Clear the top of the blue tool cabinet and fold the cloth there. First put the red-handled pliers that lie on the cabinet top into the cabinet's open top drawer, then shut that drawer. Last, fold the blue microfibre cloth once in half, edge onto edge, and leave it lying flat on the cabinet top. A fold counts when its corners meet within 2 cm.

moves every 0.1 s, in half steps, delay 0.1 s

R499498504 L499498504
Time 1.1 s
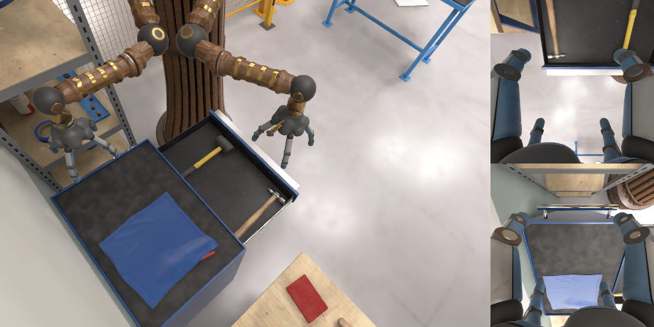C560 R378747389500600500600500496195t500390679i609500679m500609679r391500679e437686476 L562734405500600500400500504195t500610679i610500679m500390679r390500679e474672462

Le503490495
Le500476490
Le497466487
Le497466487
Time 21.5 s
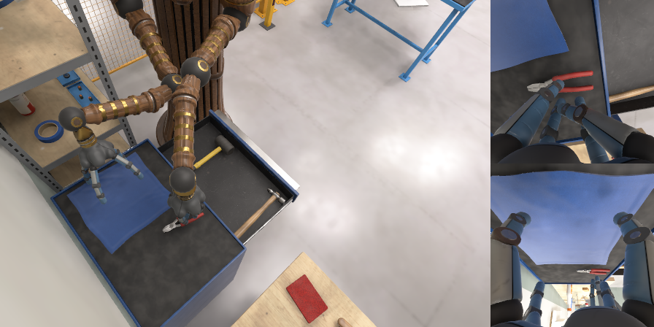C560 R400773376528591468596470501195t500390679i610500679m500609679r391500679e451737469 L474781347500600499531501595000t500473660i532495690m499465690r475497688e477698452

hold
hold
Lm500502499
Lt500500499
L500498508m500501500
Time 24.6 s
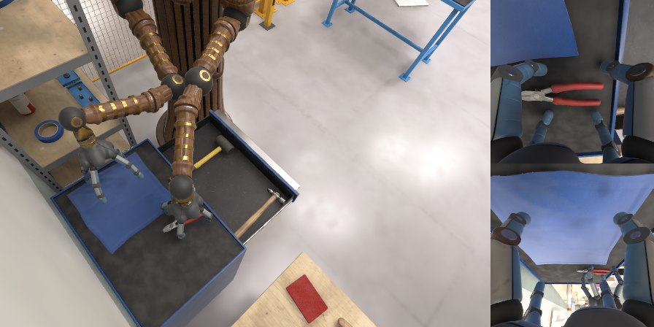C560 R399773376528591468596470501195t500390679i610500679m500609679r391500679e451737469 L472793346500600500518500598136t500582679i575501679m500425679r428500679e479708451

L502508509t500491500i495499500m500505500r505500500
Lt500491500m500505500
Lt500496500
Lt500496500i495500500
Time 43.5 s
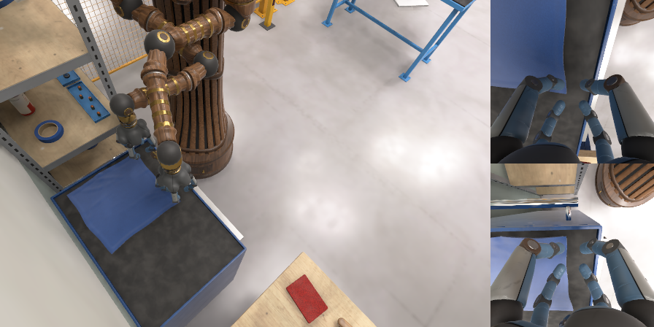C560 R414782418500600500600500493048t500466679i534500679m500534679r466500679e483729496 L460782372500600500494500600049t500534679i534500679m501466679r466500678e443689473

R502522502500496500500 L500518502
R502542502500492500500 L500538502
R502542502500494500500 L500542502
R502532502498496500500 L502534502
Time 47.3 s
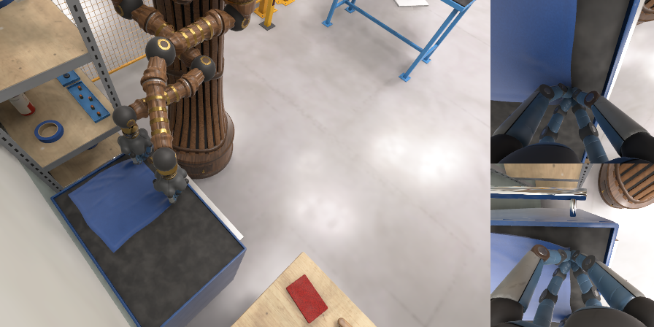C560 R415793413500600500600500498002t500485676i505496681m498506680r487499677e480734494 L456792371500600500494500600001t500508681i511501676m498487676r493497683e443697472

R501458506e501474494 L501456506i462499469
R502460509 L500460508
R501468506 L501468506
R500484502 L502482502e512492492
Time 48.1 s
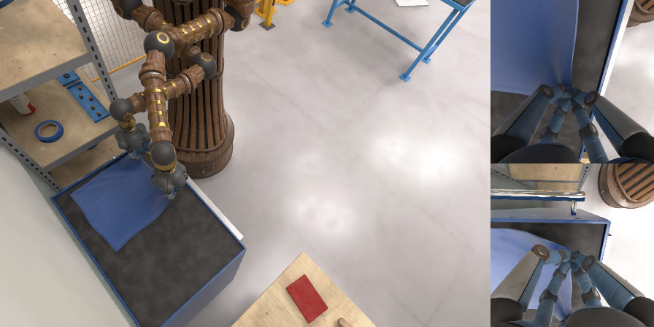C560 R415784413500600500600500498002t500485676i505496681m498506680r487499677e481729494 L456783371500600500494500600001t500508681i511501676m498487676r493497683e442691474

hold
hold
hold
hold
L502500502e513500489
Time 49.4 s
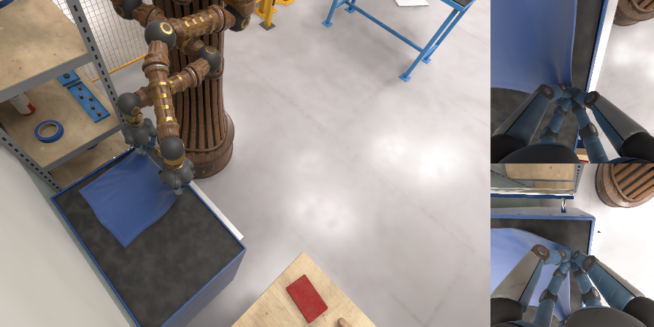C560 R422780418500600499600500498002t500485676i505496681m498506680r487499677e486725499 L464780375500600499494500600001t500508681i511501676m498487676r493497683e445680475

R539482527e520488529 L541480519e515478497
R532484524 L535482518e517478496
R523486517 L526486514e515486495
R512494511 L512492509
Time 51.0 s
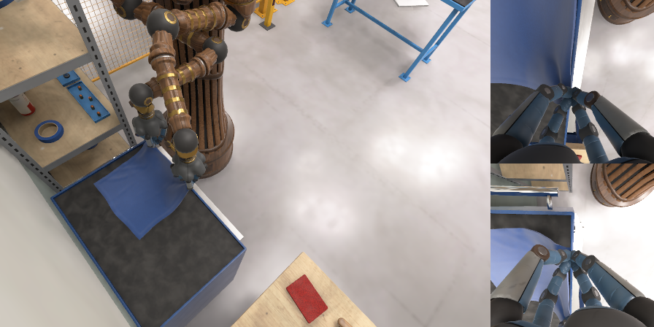C560 R431774424500600500600500498002t500485676i505496681m498506680r487499677e492719509 L473774379500600500494500600001t500508681i511501676m498487676r493497683e448670476

R499460504e495464493 L499460504e504472493
R500450502e495458493 L500450502e504466493
R498448502e496456491 L500446502e506464493
R498456502e496462491 L498456502e506468493
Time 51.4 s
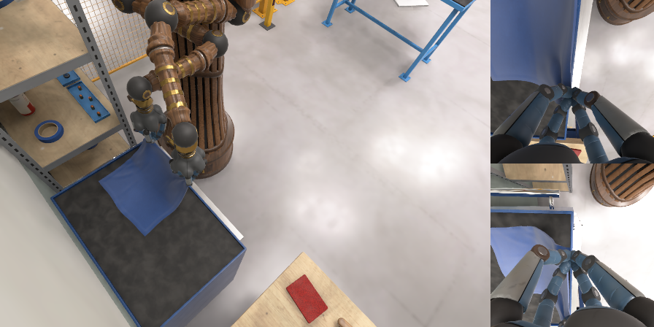C560 R431765424500600500600500498002t500485676i505496681m498506680r487499677e492710509 L473765379500600500494500600001t500508681i511501676m498487676r493497683e448662476

R500462502e495464493 L500462502e504472491
R500458502e495460493 L500458502e504468493
R500456502e495458493 L500454502e504466493
R499456504e495458493 L499454504e504466493
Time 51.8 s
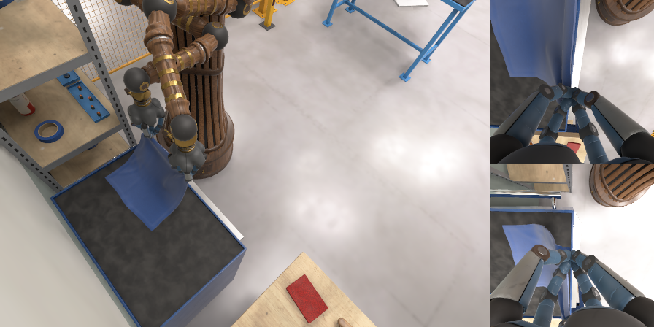C560 R431756424500600500600500498002t500485676i505496681m498506680r487499677e492701509 L473756379500600500494500600001t500508681i511501676m498487676r493497683e448652476

R499456504e495458493 L499456504e504466493
R497456503e495458493 L500456502e506466491
R498458502e495460493 L500458502e506468491
R500458502e495462493 L500458502e504470493
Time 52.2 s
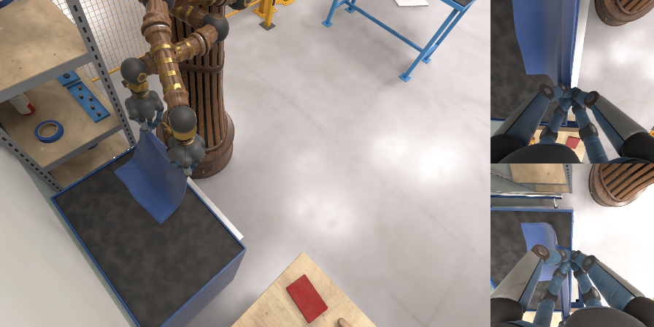C560 R431745424500600500600500498002t500485676i505496681m498506680r487499677e492689509 L473745379500600500494500600001t500508681i511501676m498487676r493497683e448640476

R500458502e495462493 L499456504e504468493
R499460504e495462493 L499458504e504468491
R499458504e495460493 L497456503e504468491
R499454504e495456493 L498454502e506466491
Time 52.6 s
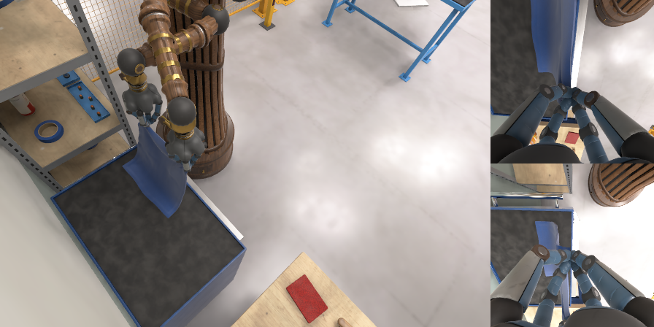C560 R431737424500600500600500498002t500485676i505496681m498506680r488499677e492682509 L473737379500600500494500600001t500508681i511501676m498487676r493497683e448633476

R498456502e496458491 L500456502e506468491
R498460502e496462491 L500460502e504470491
R499458504e495462493 L499458504e504468491
R499456504e495458493 L499454504e504466493
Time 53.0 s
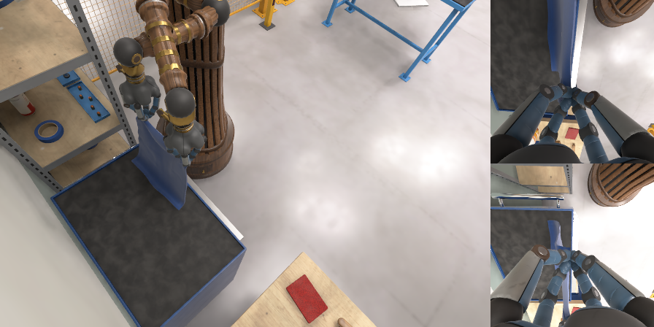C560 R431728424500600500600500498002t500485676i505496681m498506680r488499677e492673509 L473728379500600500494500600001t500508681i511501676m498487676r493497683e448624476

R499458504e495460493 L499456504e506468491
R499464504e495464493 L499464504e507472489
R498474502e495470493 L500474502e505478489
R498484502e495482493 L500484502e505492489
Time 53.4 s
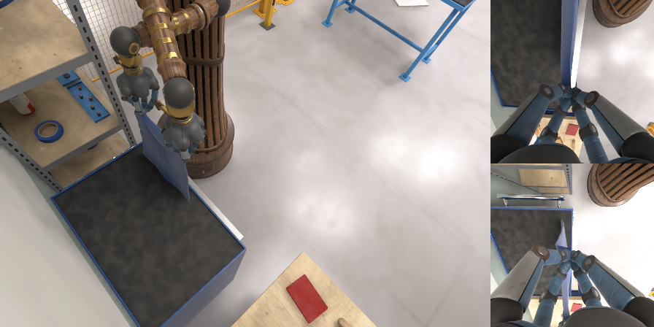C560 R431719424500600500600500498002t500485676i505496681m498506680r488499677e492664509 L473719379500600500494500600001t500508681i511501676m498487676r493497683e448615476

hold
hold
hold
hold
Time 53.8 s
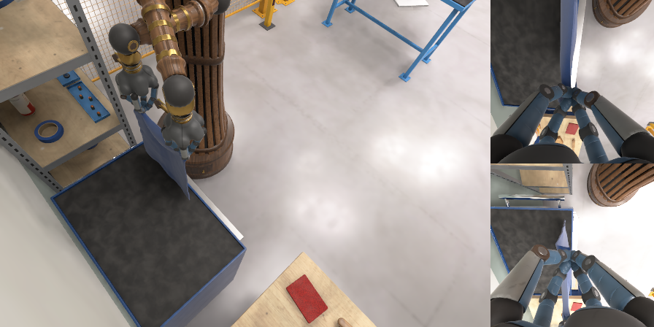C560 R431718424500600500600500498002t500485676i505496681m498506680r488499677e492662509 L473717379500600500494500600001t500508681i511501676m498487676r493497683e448613476

hold
hold
hold
hold
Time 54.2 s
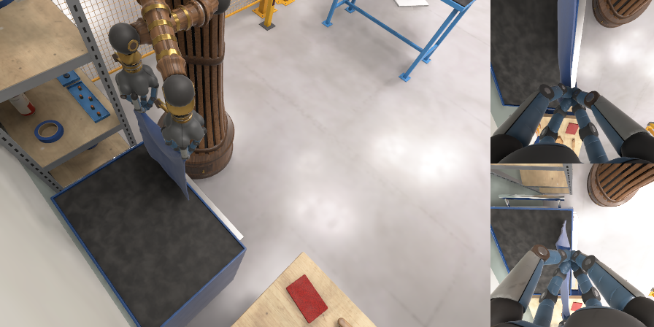C560 R431717424500600500600500498002t500485676i505496681m498506680r488499677e492662509 L473717379500600500494500600001t500508681i511501676m498487676r493497683e448613476

hold
hold
hold
hold
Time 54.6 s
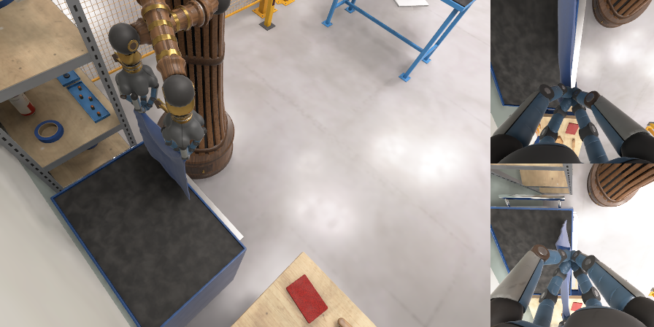C560 R431717424500600500600500498002t500485676i505496681m498506680r488499677e492662509 L473717379500600500494500600001t500508681i511501676m498487676r493497683e448613476

hold
hold
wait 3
R484514490 L482516490
R467530474 L465530474e500560473
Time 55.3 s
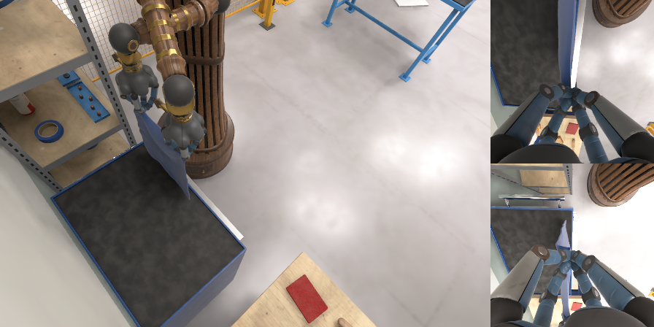C560 R431717424500600500600500498002t500485676i505496681m498506680r488499677e492662509 L473717379500600500494500600001t500508681i511501676m498487676r493497683e448613476

R452530458 L450530458500498498500e509562467
R442520450 L442520450e523552462
R438516449500500500500 L440516449498500502500e531546462
R441518452 L443518454495500503500e536546461
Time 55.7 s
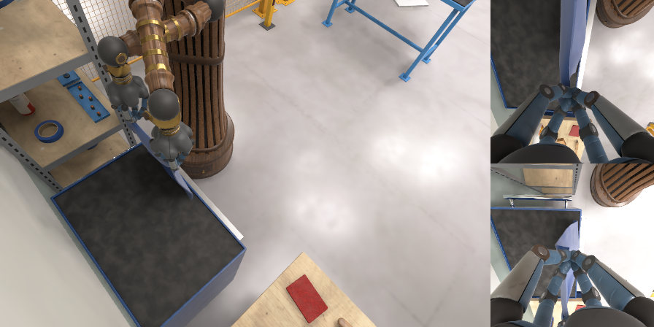C560 R422723415500600500600500498002t500485676i505496681m498506680r488499677e485664498 L463723370501600501493500600001t500507681i511501676m498487676r493497683e449623471

R448528457 L450528458490500506500
R455542463 L455542463486500509500
R458554466 L460554468483500511500
R460560468e457528462 L463560471481500512500e507540487
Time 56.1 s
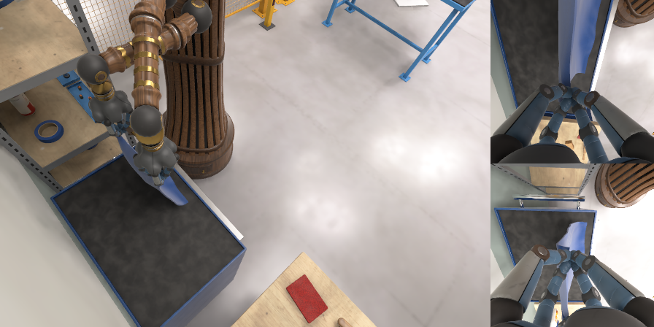C560 R410730405500600501600500498002t500485676i505496681m498506680r488499677e475667486 L452730359498600495493504600001t500507681i511501676m498487676r493497683e453633465

R462562469e457526464 L465564472479500512500e507536489
R464564469e455532465 L465562472479500512500e502546490
R464562469e452534467 L465562472479500512500e507548487
R464562469e450532468 L465562472479500512500e513548487
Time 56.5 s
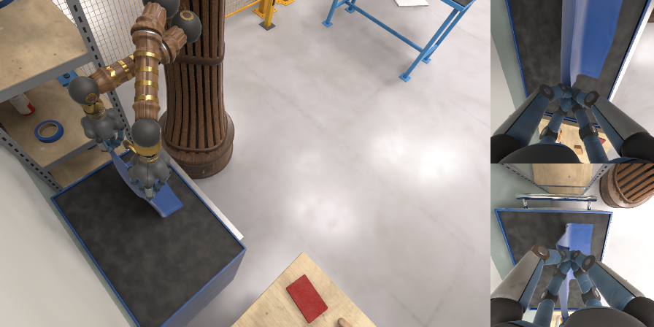C560 R401745397500600501600500498002t500485676i505496681m498506680r488499677e466673479 L443745352490598482492517598001t500507681i511501676m498487676r493497683e453640464

R464562467e448532468 L467562472479500512500e518548484
R466560470e447528470 L469560474481500510500e529550482
R471552475 L474550478484500509500e530548478
R478536481 L481536483486500509500e526536483
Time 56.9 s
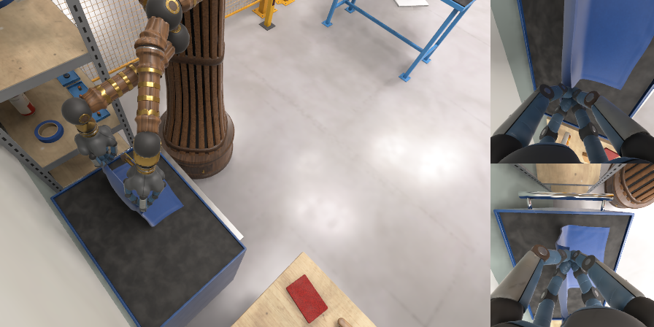C560 R393759389500600501600500498002t500485676i505496681m498506680r488499677e456680473 L435759344482594470491529595001t500507681i511501676m498487676r493497683e455649462

R487518493 L491518494e521528488
hold
R503498505
L503496505
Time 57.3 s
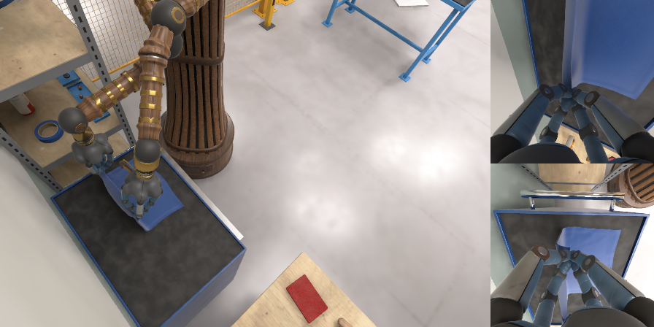C560 R389764386500600501600500498002t500485676i505496681m498506680r488499677e452682471 L432765341479591464489534593001t500507681i511501676m498487676r493497683e457651460

L503498503498500500500
hold
L502498502
R500498500
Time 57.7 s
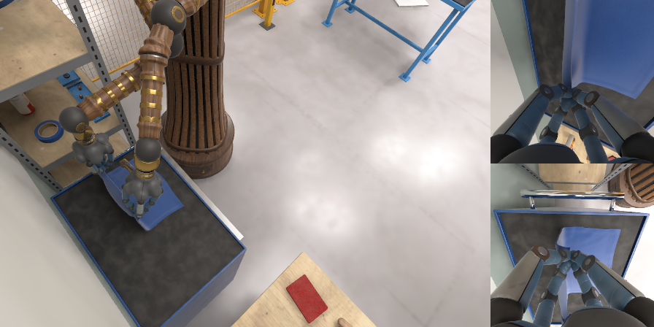C560 R390764386500600500600500498002t500485676i505496681m498506680r488499677e452682471 L432764341479591463490535593001t500507681i511501676m498487676r493497683e457651460

hold
hold
hold
R520506521e505532513 L516506518509500496500
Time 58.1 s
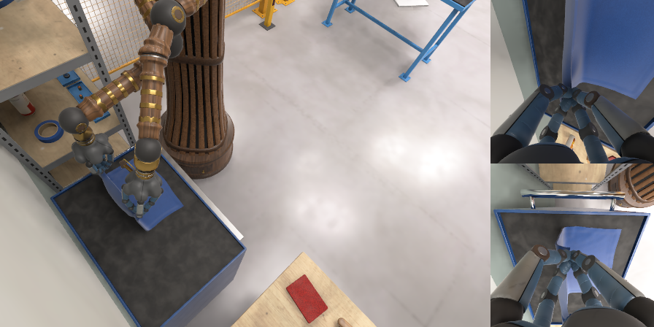C560 R390764386500600500600500498002t500485676i505496681m498506680r488499677e451682470 L432764341479591463490535593001t500507681i511501676m498487676r493497683e457651460

R539518537e523550534 L534516530521500490500
R551526544 L547522537523500487500
R555526547 L550524542524500485500
R554530549 L549530544523500487500
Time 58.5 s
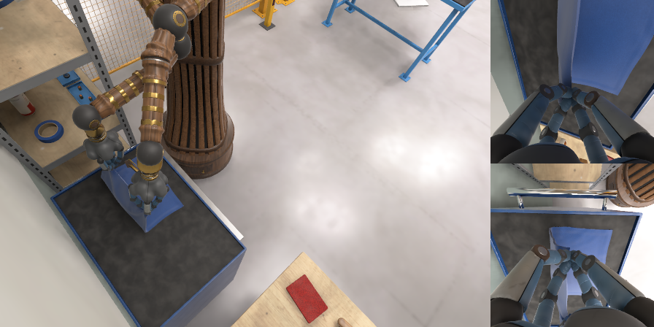C560 R398769393500600500600500498002t500485676i505496681m498506680r488499677e458689478 L439769348486596477492522597001t500507681i511501676m498487676r493497683e459655460

R551534548 L549530544521500488500
R544532543e527516533 L544530541517500489500e517552496
R537526537e523510526 L537524535512500491500e511552498
R531522534e517510522 L532522532512500492500e514548501
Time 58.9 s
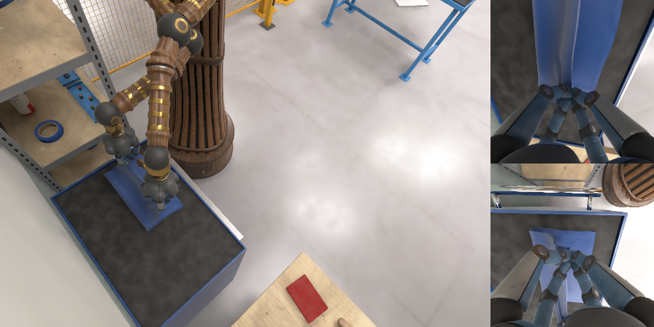C560 R409776403500600500600500498002t500485676i505496681m498506680r488499677e467694488 L450776356495599491493509599001t500507681i511501676m498487676r493497682e461661459

R530520531 L531518527510500494500e515544497
R526516529 L531516527510500494500e517540496
R523514526 L528512523507500495500e515536497
R514508518 L515506514505500497500
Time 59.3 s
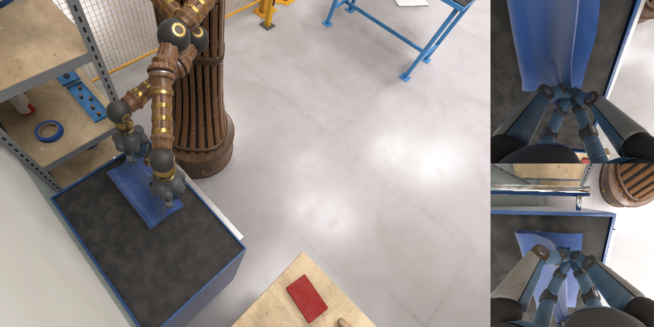C560 R416781409500600500600500498002t500485676i505496681m498506680r488499677e473697497 L457781362500600499493501600001t500507681i511501676m498487676r493497682e459669461

L505500507
L501498504
hold
hold
